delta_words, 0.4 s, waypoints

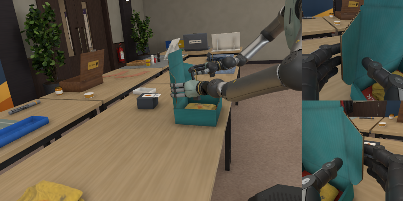R 236 275 1387, -98 14 -14, -15 0 99, 32, tips 0 -26 145, 23 23 147, 0 23 147, -23 33 147. L 102 276 1055, -58 14 80, 81 0 59, 32, tips 0 25 145, 23 -24 147, 0 -25 146, -23 -33 147. Base. Camera 480, -3 30 96, 100 9 0

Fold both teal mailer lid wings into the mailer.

R left 1 down 1 away 6 ccw 7 close 16t500508500i500490500m500491500r500501500 L left 6 near 3 cw 7 close 16t500491500i500508500m500508500r500499500
